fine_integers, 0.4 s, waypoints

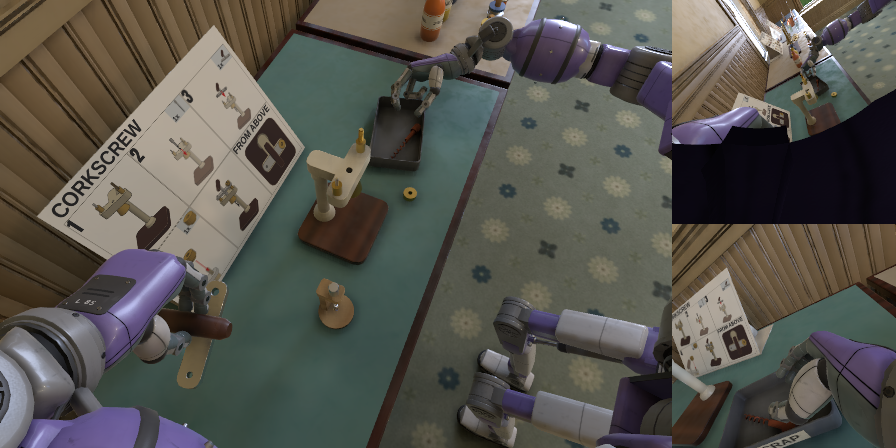R 558 -288 60, 0 89 -45, 100 -4 -8, 34, tips 14 22 125, 24 71 125, 7 72 125, -10 40 64. L 561 321 322, 0 0 -100, -35 94 0, 16, tips 15 -31 124, 23 -62 125, 7 -62 125, -10 -43 56. Camera 375 329 702, 25 -40 -88, -87 -48 -3
55817,-28820,6030,-16021,-14658,-8986,3409,1441,2211,12451,2421,7082,12509,678,7157,12549,-976,4001,6411,56051,32127,32232,5630,-30905,36,1587,1490,-3128,12373,2335,-6182,12496,662,-6248,12476,-1016,-4334,5585

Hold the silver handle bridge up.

55746,-28761,6811,-16112,-14739,-8909,3435,1456,2228,12455,2419,7099,12507,675,7173,12546,-977,4007,6524,56034,32121,32294,5632,-30907,36,113,1866,-6222,10978,2063,-4357,11725,501,-4875,11840,-1015,-4341,5587
